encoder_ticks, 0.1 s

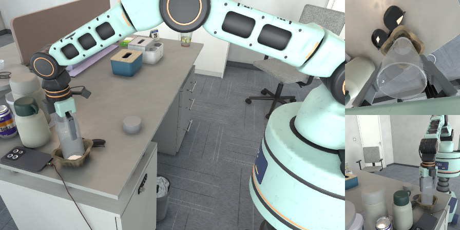R joints -5 69 8 52 -9 59 -48, 757 105 120, 0 0 -100, -87 49 0, 69. Torso joints 180. Camera 295 615 613, 20 -80 -56, -96 -27 5
1991,2829,2136,2644,1951,2724,1498,69,180

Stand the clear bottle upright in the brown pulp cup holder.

1992,2830,2136,2645,1951,2722,1498,80,180
